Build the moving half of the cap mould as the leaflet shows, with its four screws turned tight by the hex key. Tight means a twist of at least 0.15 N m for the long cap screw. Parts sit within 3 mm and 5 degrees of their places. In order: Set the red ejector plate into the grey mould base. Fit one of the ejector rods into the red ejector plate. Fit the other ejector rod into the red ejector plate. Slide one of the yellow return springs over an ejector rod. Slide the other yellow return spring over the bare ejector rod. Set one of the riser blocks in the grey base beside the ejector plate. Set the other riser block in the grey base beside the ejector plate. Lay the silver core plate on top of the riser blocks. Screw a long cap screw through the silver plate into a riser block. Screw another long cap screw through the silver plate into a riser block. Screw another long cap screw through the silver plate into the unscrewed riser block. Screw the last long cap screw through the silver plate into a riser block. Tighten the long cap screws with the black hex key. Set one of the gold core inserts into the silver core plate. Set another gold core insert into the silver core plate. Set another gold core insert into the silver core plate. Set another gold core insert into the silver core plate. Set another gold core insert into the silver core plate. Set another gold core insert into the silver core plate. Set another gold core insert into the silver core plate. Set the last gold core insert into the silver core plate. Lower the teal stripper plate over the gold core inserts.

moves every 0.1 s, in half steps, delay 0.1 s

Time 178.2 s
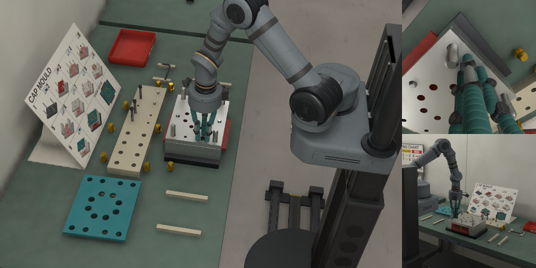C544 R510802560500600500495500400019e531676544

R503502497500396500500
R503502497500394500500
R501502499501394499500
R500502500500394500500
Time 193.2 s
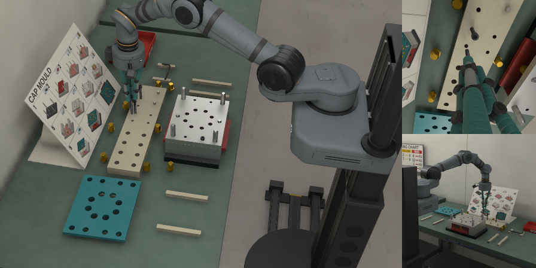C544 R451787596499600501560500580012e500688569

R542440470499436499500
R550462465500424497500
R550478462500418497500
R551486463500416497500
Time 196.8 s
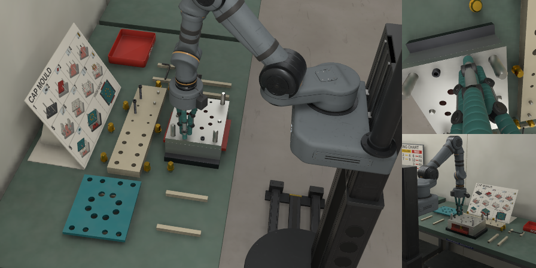C544 R496801562500600501407501464012e509671555

hold
hold
hold
R501500501500518500503
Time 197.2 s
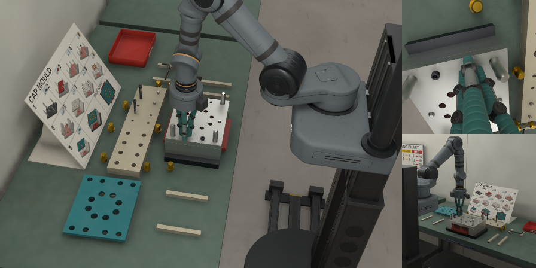C544 R496802562500600501407501464012e509671555

R501500501501540501500
R500500500501570501500e514506485
R499500499500594500500
R500498500500608500500
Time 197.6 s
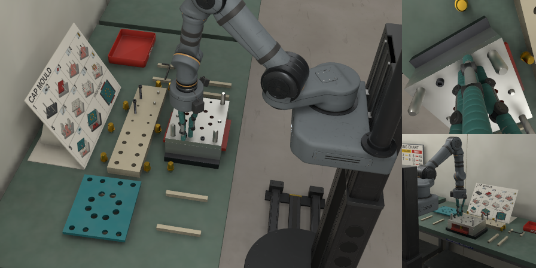C544 R496802562500600501401500512015e511672553

R500500500501608501496
R500500500501608501500
R500500500501608501500
R501498501501610501500
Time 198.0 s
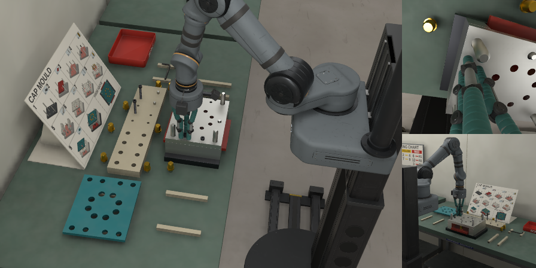C544 R496802562500600502440499580013e513673551

R501498501500610503500
R501498501500608503500
R500498500500608500500e515506487
R500498500500608500500
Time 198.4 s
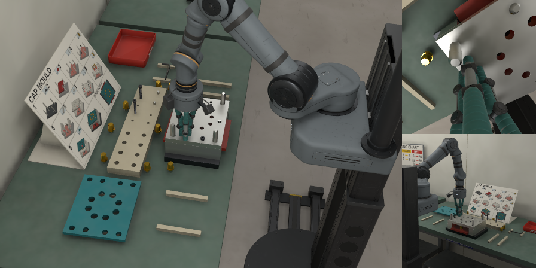C544 R496802562500600501517499598013e516674549

R501498501501608501500
R501498501501608501500
R501498501500608503500
R500498500502610504500
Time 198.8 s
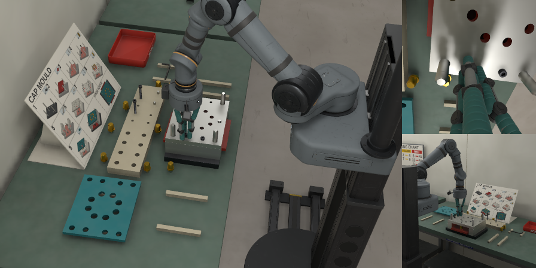C544 R496802562500600501583499555013e518675548

R500498500501610501500
R500498500501608501500
R501498501501608501500
R501498501501608501500
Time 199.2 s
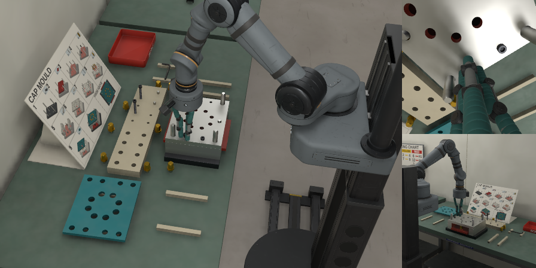C544 R496802562500600501597500477013e519676546

R501498501501608501500
R500498500501608501500
R500498500501610501500
R500498500501608501500
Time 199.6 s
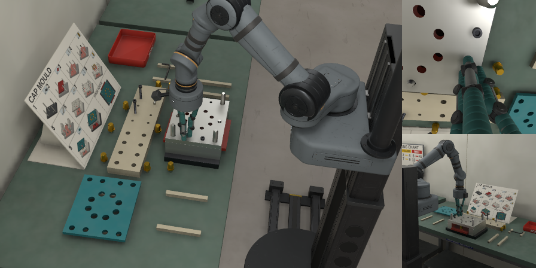C544 R496802562500600502550501414012e521677545

R501498501500604503500
R501498501500582503500
R500498500500552500507
R500498500501510499500
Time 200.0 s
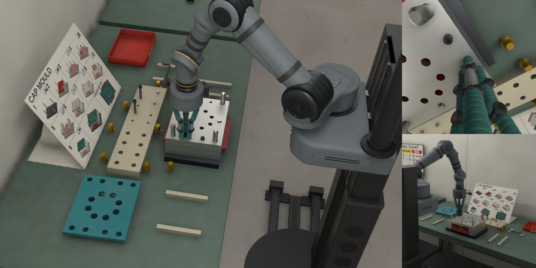C544 R496802562500600501492501400014e522678544

R500500500500470500500e503504497
R500500500499432499500
R500500500499406499500
R500500500500396500500
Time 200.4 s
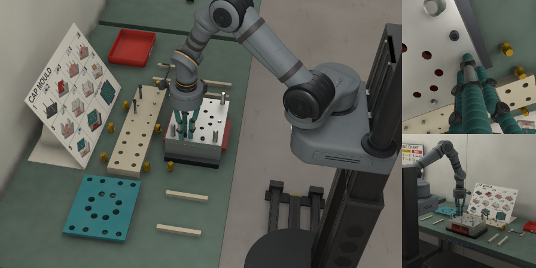C544 R496801562500600501535501406019e522678545

R500500500500394500500
R500500500501394499500
R501500499500394497500
R500500500499394499500
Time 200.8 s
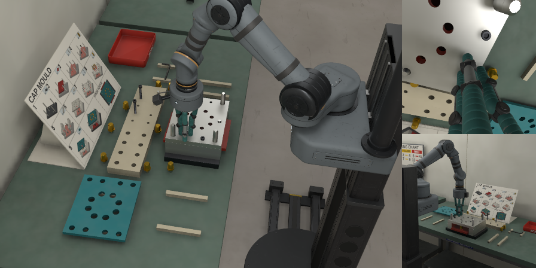C544 R496801562500600502591501460019e520676545

R499500501499396499500
R500500500499394499500
R500500500499394499500
R500500500499394499500
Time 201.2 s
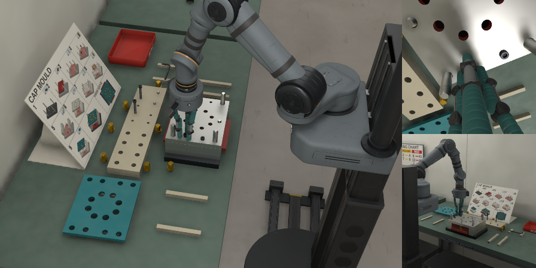C544 R496801562500600501593499536019e518675547

R500500500499394499500e496498504
R500500500499394499500
R501500499499394499500
R500500500500392497500
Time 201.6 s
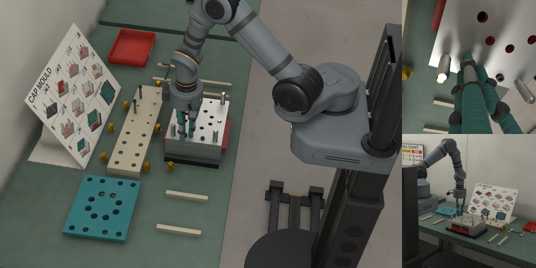C544 R496801562500600501548499587019e517675548

R499500501500394500500
R500500500499394499500
R501500501499394499500
R500500500499394499500
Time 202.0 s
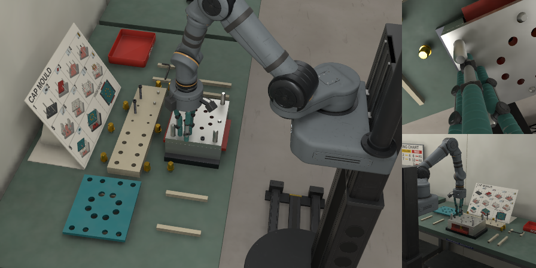C544 R496801562500600501462499592019e514673550

R500502500499394499500
R500500500500394497500
R499500501500394500500
R500500500500394500500
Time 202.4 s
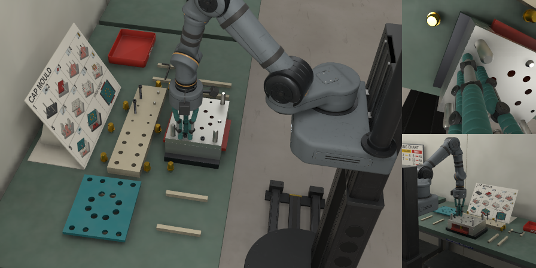C544 R496801562500600501407500538019e512672552

R500500500499398499500
R500500500499422499500
R500500500500448500500
R500500500500474500500
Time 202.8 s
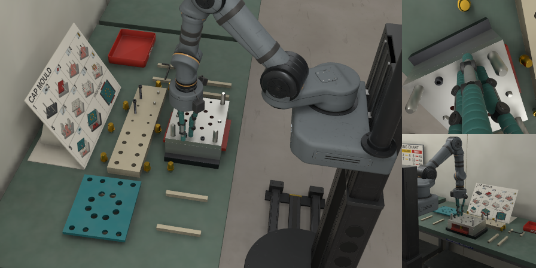C544 R496801562500600501402500483019e510671554

hold
hold
R500500500500500500500
hold
hold
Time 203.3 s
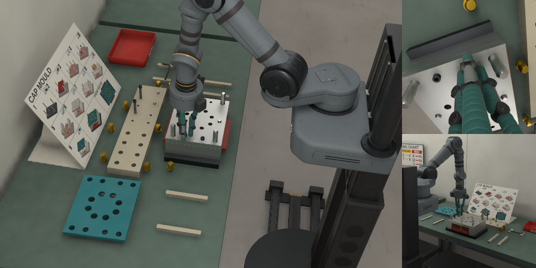C544 R496801562500600501403500475019e510671555

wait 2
R500500500500518500492
R500500500500540500500
R500500500500568500500e514506488
R500500500501592501500
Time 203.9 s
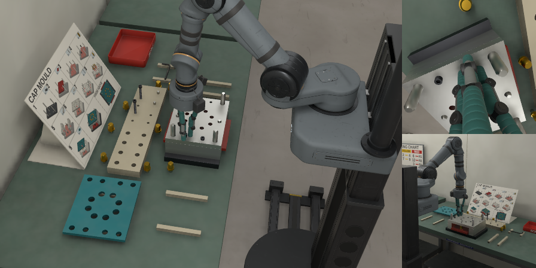C544 R496801562500600501400500495013e511672553

R500500500501604501500
R501500501501606501500
R501500501500606503500
R501500501500608503500
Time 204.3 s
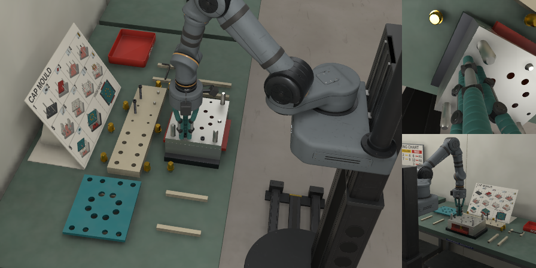C544 R496801562500600502425499566012e514673551

R501500501500606500500
R501500501500606500500
R500500500501606501500
R501500501501606501500
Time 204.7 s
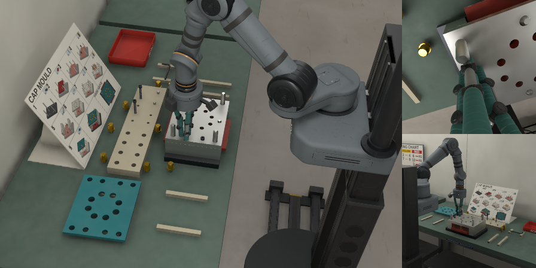C544 R496802562500600501495499600012e515674549

R501500501501606501500
R501500501500606503500
R501500501500606503500
R500498500501606501500e511508488
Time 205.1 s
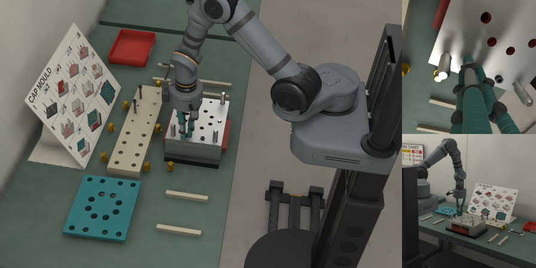C544 R496802562500600501568499574012e517675548

R500498500501606501500
R500498500501606501500
R501498501501606501500
R501498501501606501500
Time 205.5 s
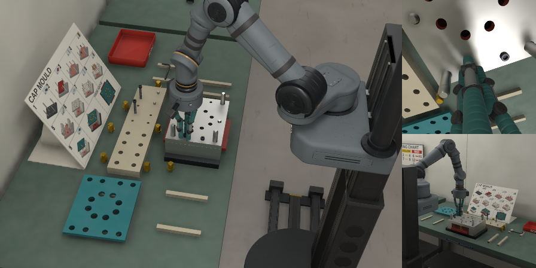C544 R496802562500600501600500504012e519676546

R501498501501606501500
R501498501501606501500
R500498500501606501500
R500498500500606503500
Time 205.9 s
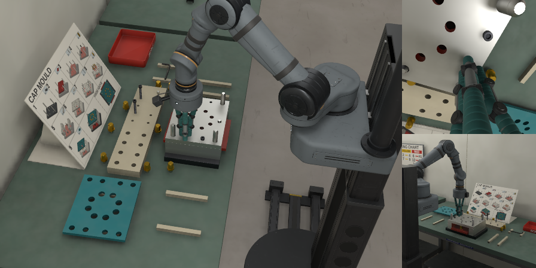C544 R496802562500600501573501431012e521677545

R500498500500606503500
R501498501501600501500
R501498501501580499500e508506491
R500498500500552500506
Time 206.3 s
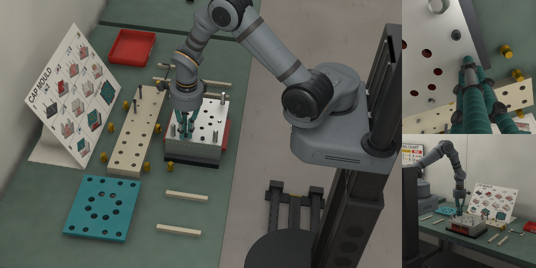C544 R496802562500600501506501400012e522678544

R500498500500510500500
R500500500500470500500
R500502500500432500500
R500500500500406500500
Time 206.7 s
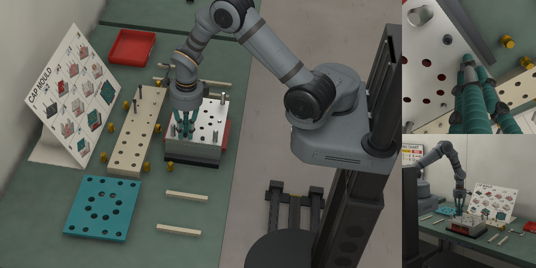C544 R496802562500600501508501400019e522678544

R500500500500394497500
R500500500500394497500
R500500500499394499500
R500500500499394499500
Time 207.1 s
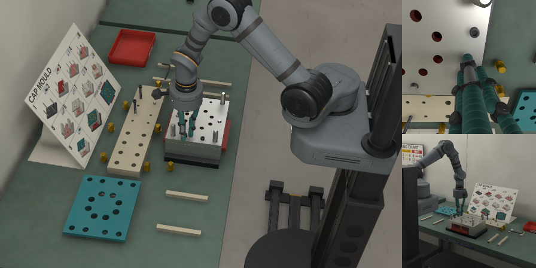C544 R496801562500600502576501435019e520677545

R500500500499394499500
R500500500499394499500
R500500500499396499500e496498504
R500500500499394499500
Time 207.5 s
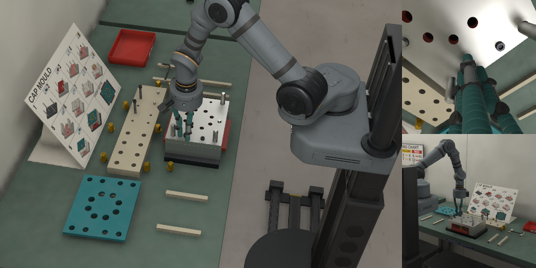C544 R496801562500600502600499508019e519676546

R500500500499394499500
R500500500499394499500
R500500500499394499500
R500500500499394499500
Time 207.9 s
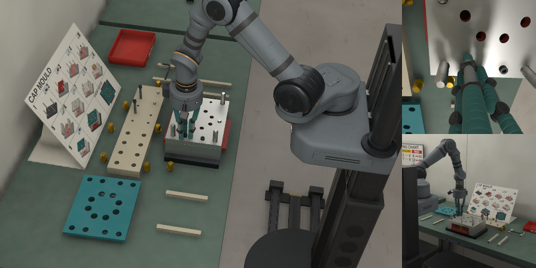C544 R496801562500600502564499577019e517675548

R500500500499396499500
R500500500499394499500
R500500500499394499500
R500500500499394499500
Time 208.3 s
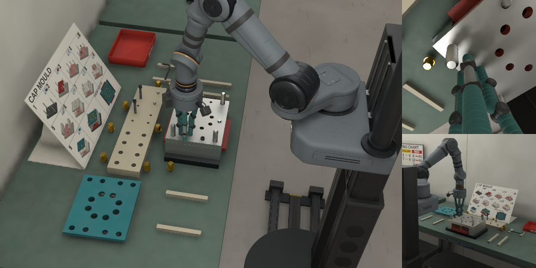C544 R496801562500600501490499600019e515673550

R500500500499394499500e495498506
R499500501500394500500
R501500501500394500500
R501500501500394497500
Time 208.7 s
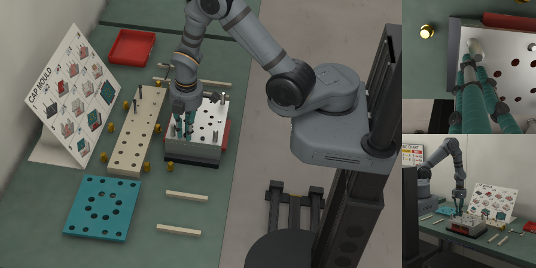C544 R496801562500600501422499563019e513672551

R500500500500394497500
R499500499499398499500
R500500500499422499500
R501500501500448500500
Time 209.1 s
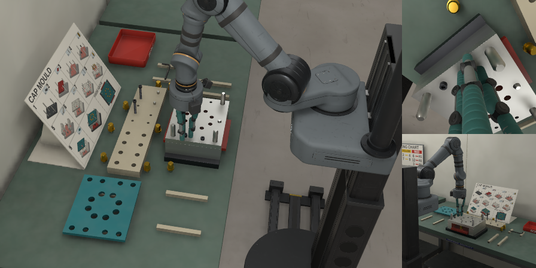C544 R496801562500600501400500492019e511671554

R500500500500474500500
R500500500500492500500
hold
hold
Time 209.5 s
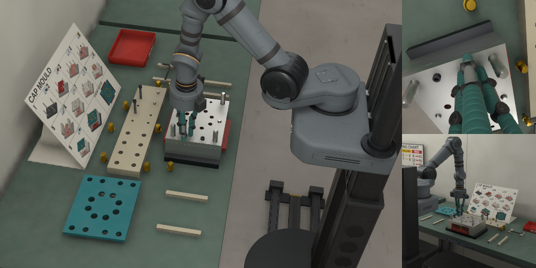C544 R496801562500600502403500475019e510671554

hold
R501500499500518500493
R499500499500540500500
R499500499500568500500
R500500500501592501500
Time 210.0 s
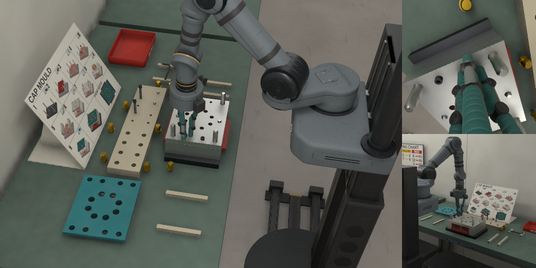C544 R496801562500600501400500495013e511672553

R501500501501604501500
R501500501500606503500
R501500501500608503500
R501500501500606500500e515510487
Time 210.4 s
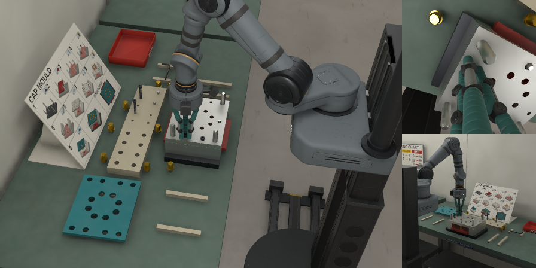C544 R496801562500600501425499566013e513673551

R501500501500606500500
R500500500501606501500
R500500500501606501500
R501500501501606501500
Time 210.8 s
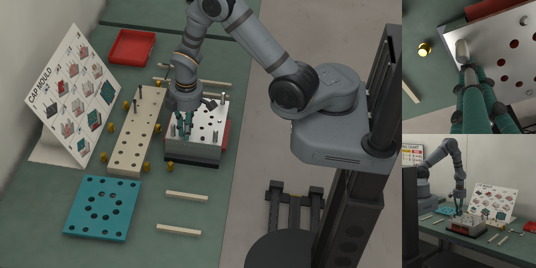C544 R496802562501600501495499600012e516674549

R501500501500606503500
R501500501500606503500
R500500500501606501500
R500500500501606501500
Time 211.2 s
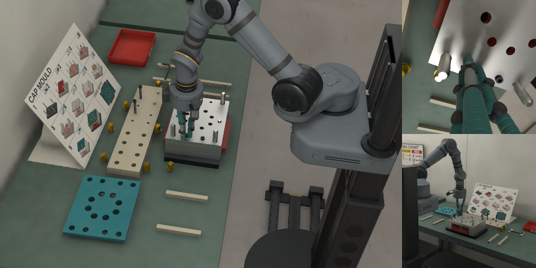C544 R496802562500600501568499574012e518675548

R500500500501606501500
R501498501501606501500
R501498501501606501500
R501498501501606501500
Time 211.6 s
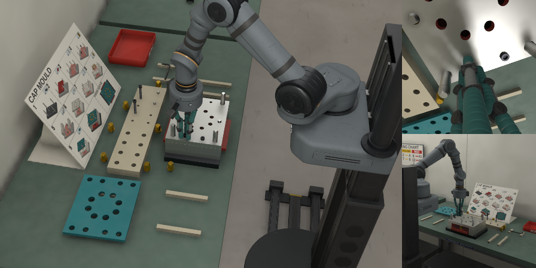C544 R496802562500600501600500504012e519676546

R501498501501606501500
R500498500501606501500
R500498500500606503500
R501498501500606503500e515508492
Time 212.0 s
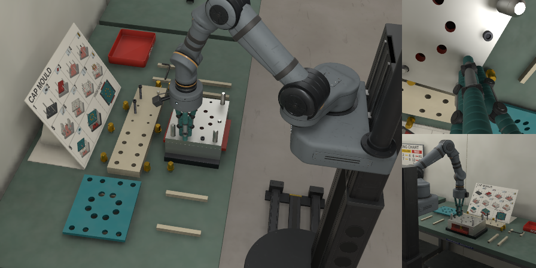C544 R496802562500600501573501431012e521677545

R501498501501606501500
R500498500501602501500
R500498500500580500500
R500498500500550500506
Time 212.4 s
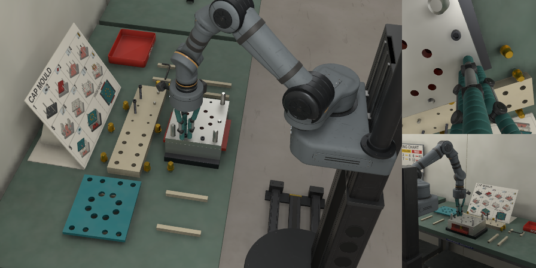C544 R496802562500600501505501400013e523678544

R500498500500508500500
R500500500500470500500
R500500500500434500500
R500500500501406499500
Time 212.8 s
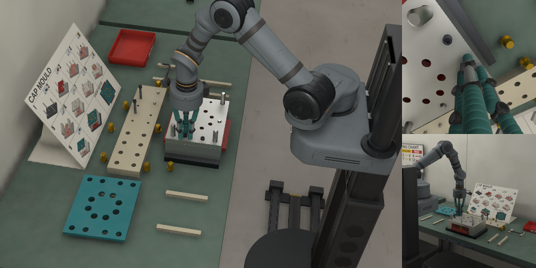C544 R496801562500600501508501400019e522678544

R500500500500396497500
R500500500499394499500
R500502500499394499500
R500500500499394499500
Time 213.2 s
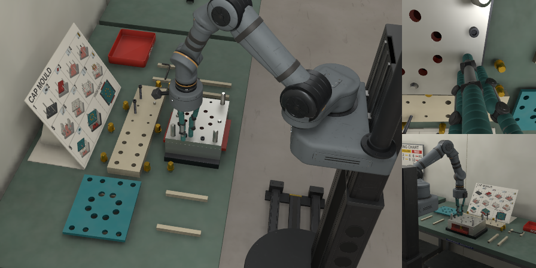C544 R496801562500600502575501434019e520677545

R500500500499394499500
R500500500499394499500
R500500500499394499500e497496503
R499500501500394500500
